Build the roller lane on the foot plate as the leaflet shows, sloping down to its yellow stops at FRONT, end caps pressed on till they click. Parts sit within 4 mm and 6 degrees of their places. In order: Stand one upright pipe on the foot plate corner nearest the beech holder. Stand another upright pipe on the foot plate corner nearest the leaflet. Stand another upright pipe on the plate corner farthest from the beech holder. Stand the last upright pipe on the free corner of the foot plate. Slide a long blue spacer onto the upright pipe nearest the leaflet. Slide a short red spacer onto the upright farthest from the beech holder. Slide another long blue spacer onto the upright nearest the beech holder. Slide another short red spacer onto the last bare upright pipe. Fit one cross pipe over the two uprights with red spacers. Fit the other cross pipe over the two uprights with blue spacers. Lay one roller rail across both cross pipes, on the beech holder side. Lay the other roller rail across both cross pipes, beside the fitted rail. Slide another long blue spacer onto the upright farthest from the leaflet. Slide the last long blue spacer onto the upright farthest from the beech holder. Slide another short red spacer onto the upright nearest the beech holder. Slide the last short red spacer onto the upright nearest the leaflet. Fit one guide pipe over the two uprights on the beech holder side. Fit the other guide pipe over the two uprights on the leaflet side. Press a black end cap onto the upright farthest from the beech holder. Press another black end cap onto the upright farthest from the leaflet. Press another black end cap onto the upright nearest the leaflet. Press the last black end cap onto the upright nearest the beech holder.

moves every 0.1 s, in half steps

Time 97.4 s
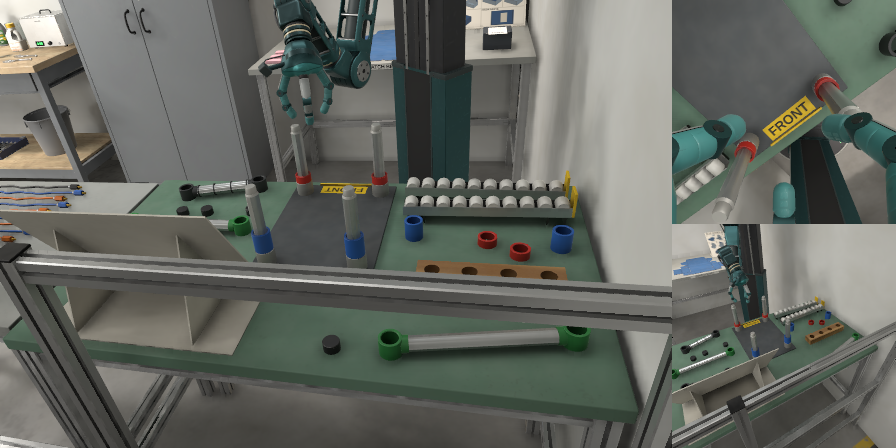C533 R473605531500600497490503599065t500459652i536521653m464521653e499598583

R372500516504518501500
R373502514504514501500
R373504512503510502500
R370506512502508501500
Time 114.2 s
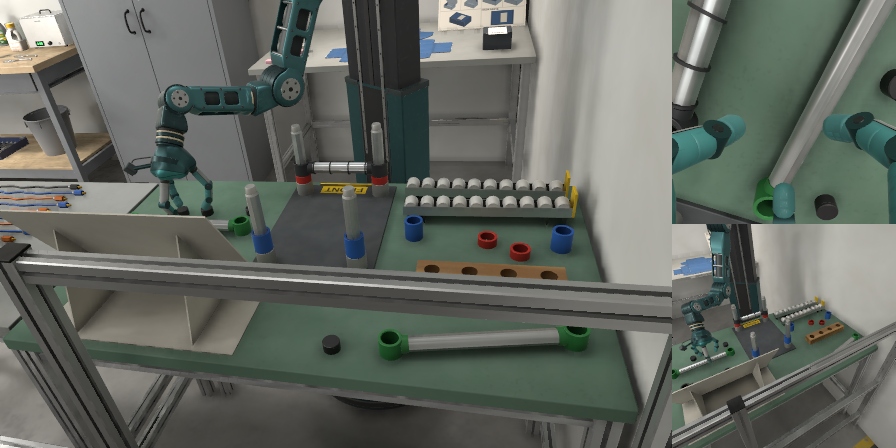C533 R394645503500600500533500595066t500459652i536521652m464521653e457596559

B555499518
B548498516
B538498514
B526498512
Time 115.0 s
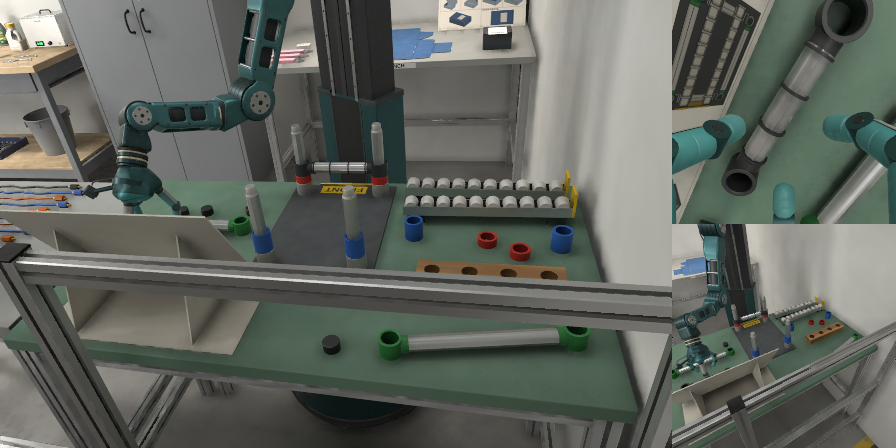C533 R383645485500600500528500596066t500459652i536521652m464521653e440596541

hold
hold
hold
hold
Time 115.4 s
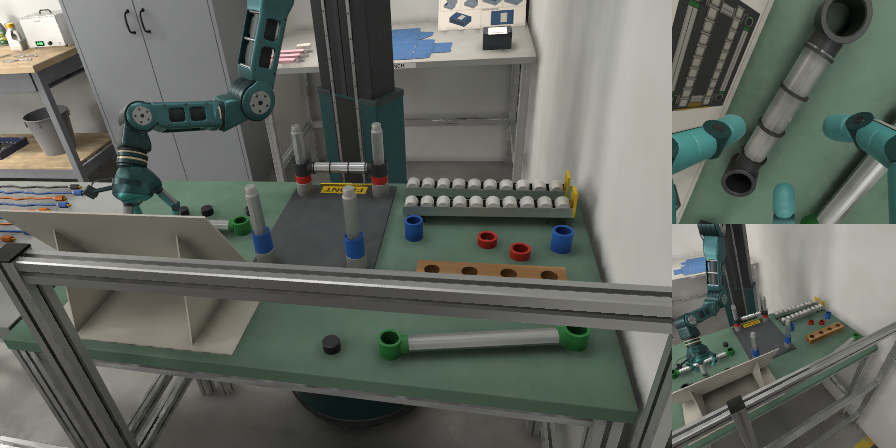C533 R382645485500600500528500596066t500459652i536521652m464521653e440596541

hold
R496512509500502500500 B500500500
R490528515
R489546512500502500500
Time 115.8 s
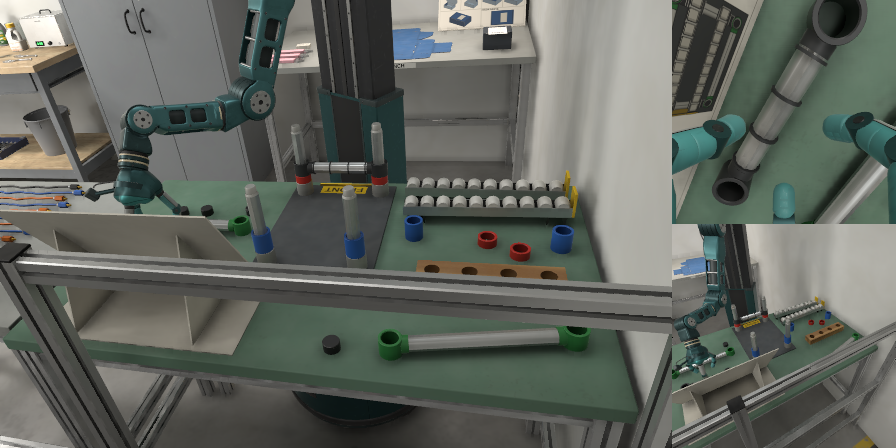C533 R381649487500600500529500596066t500459652i536521652m464521653e440596541

R495556504
R500554500
R503544499
R500524500
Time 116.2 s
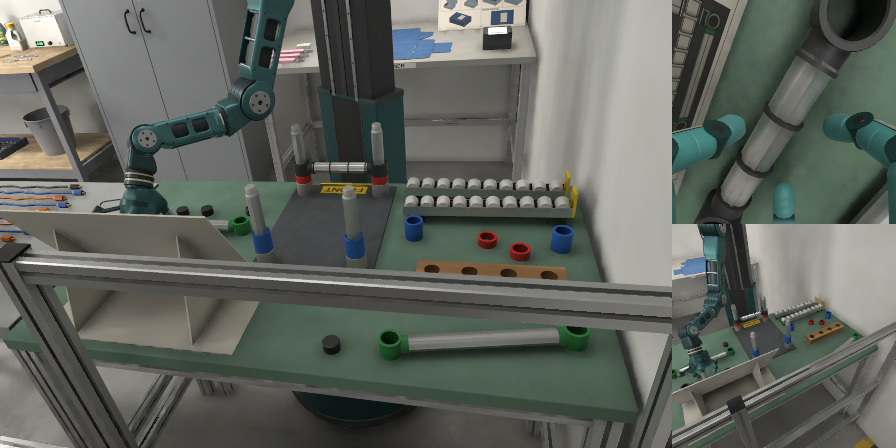C533 R381659487500600500529500596066t500459652i536521652m464521653e440596542

R500508500
hold
Rt500502500i498499500m502499500
Rt500504500i496498500m504497500
Rt500504500
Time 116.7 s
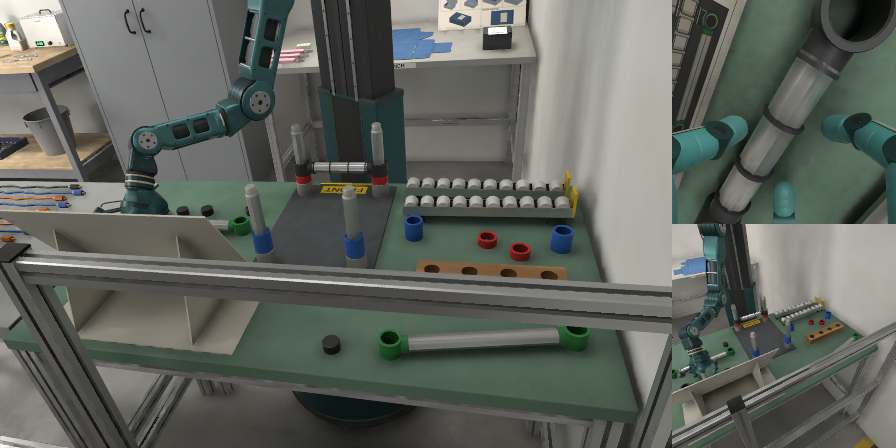C533 R381660487500600500529500596061t500461652i534520652m466519653e440596542

Rt500504500i496498500m504497500
Rt500504500i496498500m504497500
Rt500504500i496498500m504497500
Rt500504500i496498500m504497500
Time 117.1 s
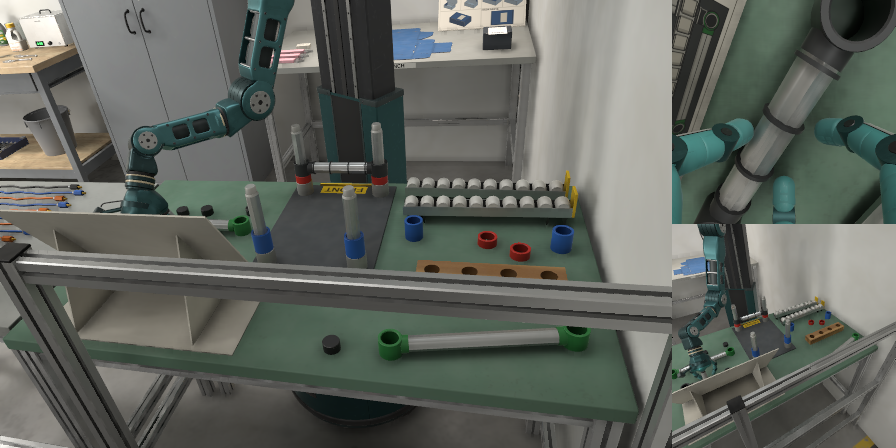C533 R381660487500600500529500596051t500466652i530517652m471517652e440596542

Rt500499500i496498500m504497500
Rt500499500i496498500m504497500
Ri496498500m504497500
Ri496498500m504497500
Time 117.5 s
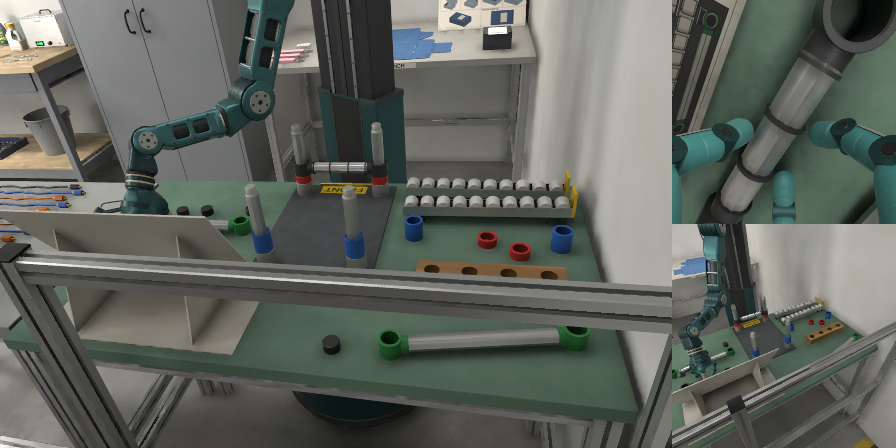C533 R381660487500600500529500596044t500465652i525515652m476514652e440596542

Ri496498500m504497500
Ri496498500m504497500
Ri496498500m504497500
Ri496498500m504497500
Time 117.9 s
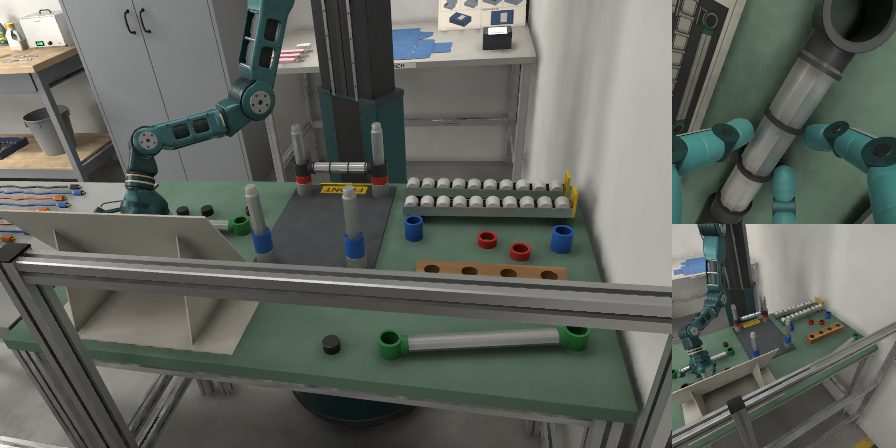C533 R381660487500600500529500596038t500465652i522512652m480511653e440596542

Ri496498500m505497500
Ri496498500m505497500
Ri496498500m505497500
Ri496498500m505497500
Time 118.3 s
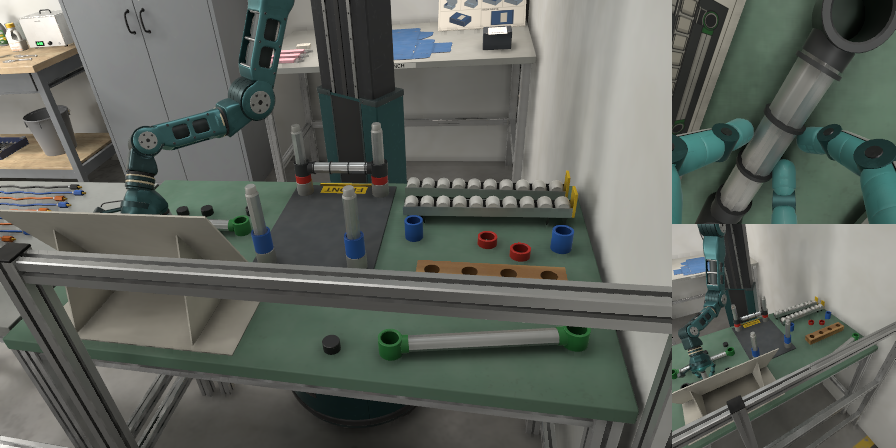C533 R381660487500600500529500596030t500465652i517510652m486508653e440596542

Ri496498500m505497499
Ri496498500m505497499
Ri496497500m505497499
Ri496497500m505497500
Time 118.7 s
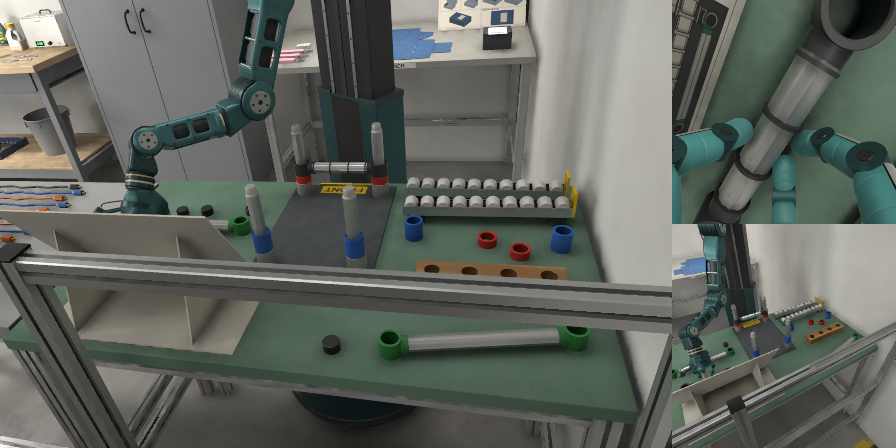C533 R381660487500600500529500596024t500465652i513507653m490506653e440596542

Ri496497500m505497500
Ri495497500m505497499
Ri495497500m505497499
Ri495497500
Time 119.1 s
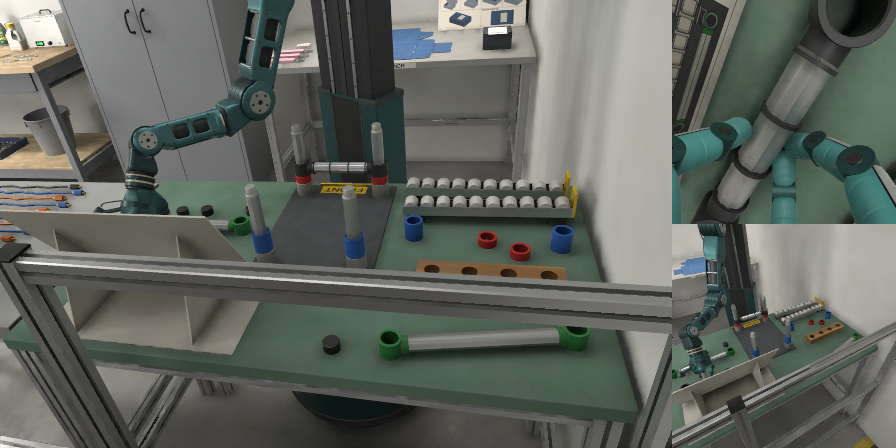C533 R381659487500600500529500596020t500463653i508505653m493504654e440596542

Rt500503499i496498497m505497497
Rt500510497i489493492m513492491
Rt500517495i481489486m520488485
Rt500519494i480488485m522487484
hold
Rt500518494
Rm521488484
hold
R500494500
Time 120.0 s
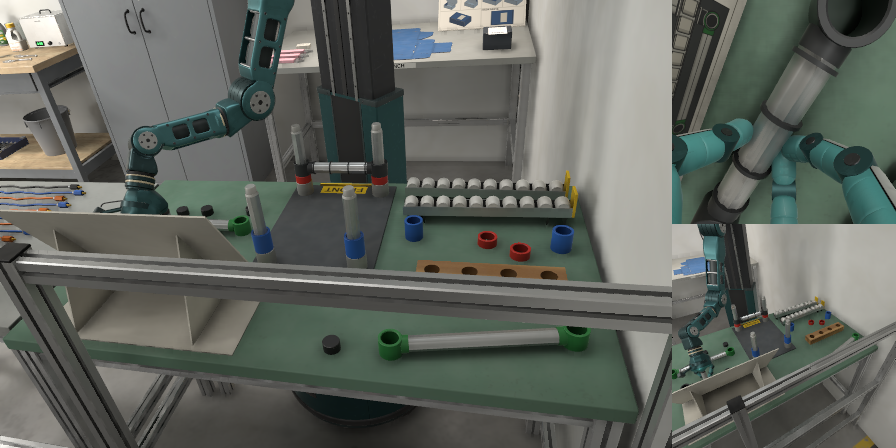C533 R381660487500600500529500596015t500465652i506503651m495503652e440596542

R500470500
R501440498
R506406495502498501500
R514382490
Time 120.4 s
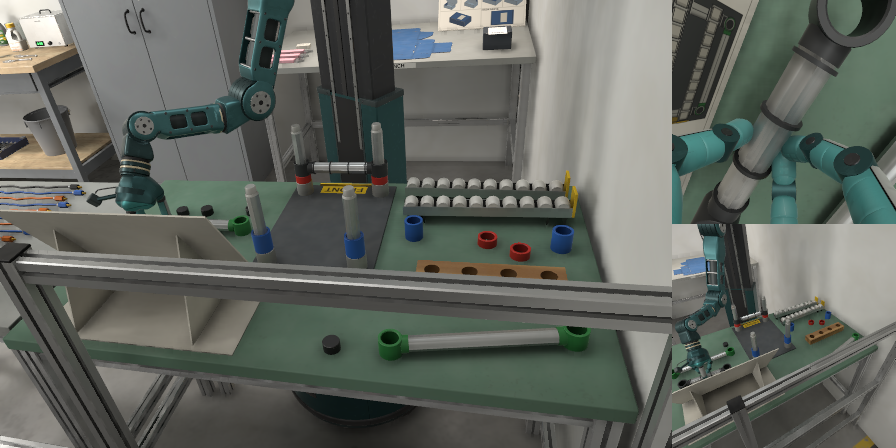C533 R382648487500600500529500596015t500465652i506503651m495503652e440597542

R528374481500494500500
R542378471501492498500
R557388459501488498500
R572398452501486498500
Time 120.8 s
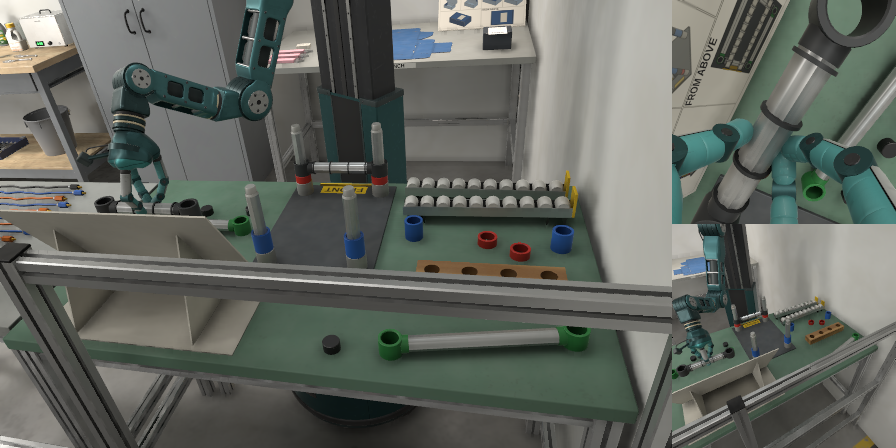C533 R388626482499600500525500597015t500465652i506503651m495503652e439595537

R586412445501482498500
R594424441501480498500
R603436440500478500500
R609444441498476499500
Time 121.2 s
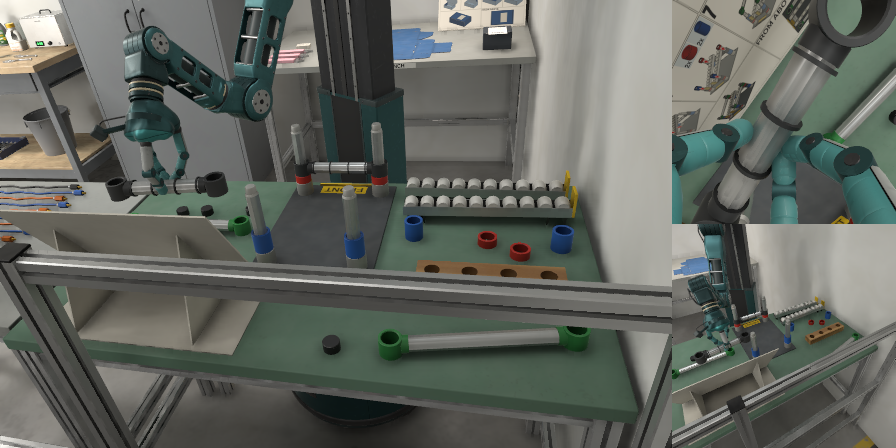C533 R409607469499600501509500600015t500465652i506503651m495503652e442592527

R614452448499476497500
R617458454501476498500
R622468461501474498500
R627478461498472499500
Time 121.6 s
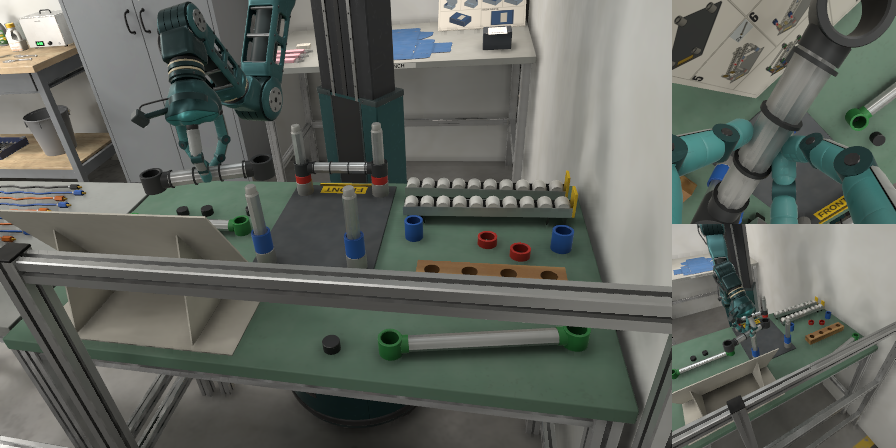C533 R434598459499600501491499600015t500465652i506503651m495503652e450589517

R624488457498472499500
R621496448499474497500
R617500440499476497500
R615504436498478499500
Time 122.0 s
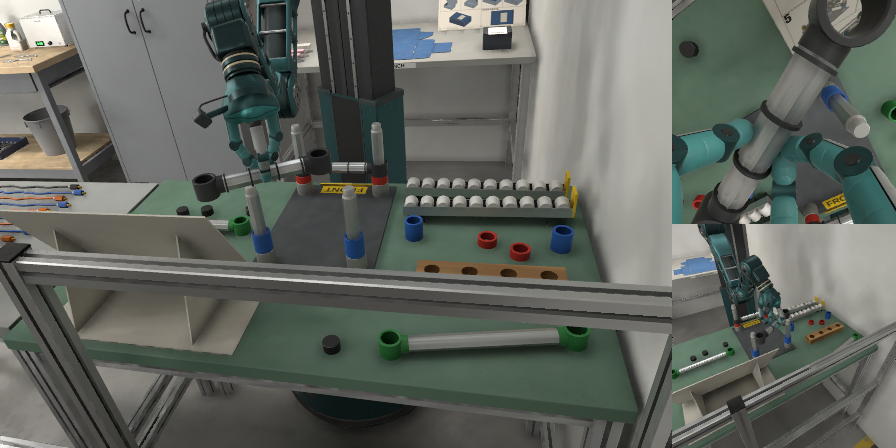C533 R457597451500600501474499597015t500465652i506503651m495503652e461587511

R613506432498480499500
R611508428498484499500
R609510427498486499500
R608514429498488499500
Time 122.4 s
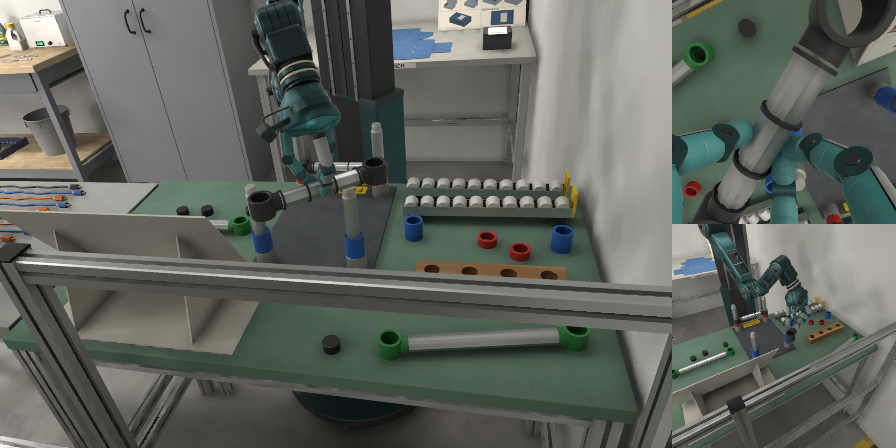C533 R484599434500600501460499592015t500465652i506503651m495503652e472580503

R602518430498490499500
R593520436498492499500
R570520451497494501500
R549516468
